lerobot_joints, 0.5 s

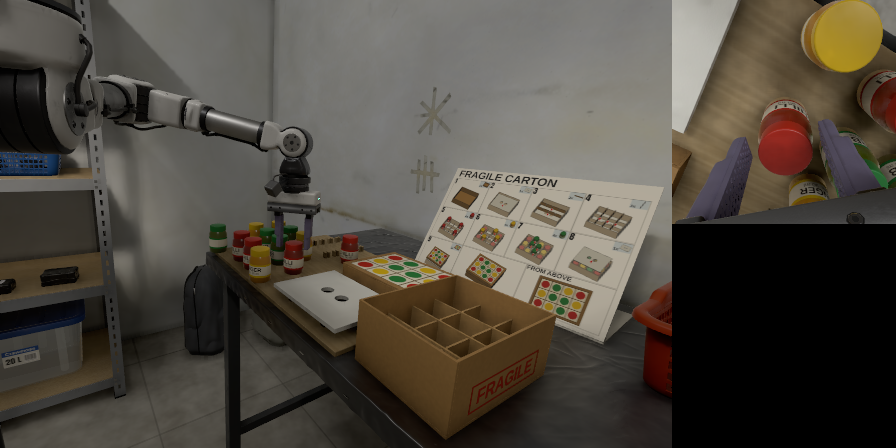R joints -72 98 99 116 86 78 93, 664 112 82, 0 0 -100, -69 73 0, 54. Torso joints 598. Base. Camera 300 -546 302, 58 79 -22, 81 -58 6
{"j1.pos": -72.2, "j2.pos": 98.3, "j3.pos": 98.7, "j4.pos": 116.4, "j5.pos": 86.2, "j6.pos": 78.3, "j7.pos": 93.4, "grip.pos": 49, "t1.pos": 597.8, "forward.pos": 0.0, "left.pos": 0.0, "turn_left.pos": 0.0}

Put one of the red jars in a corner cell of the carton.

{"j1.pos": -71.8, "j2.pos": 98.4, "j3.pos": 98.8, "j4.pos": 116.1, "j5.pos": 86.0, "j6.pos": 78.7, "j7.pos": 93.4, "grip.pos": 28, "t1.pos": 597.8, "forward.pos": 0.0, "left.pos": 0.0, "turn_left.pos": 0.0}
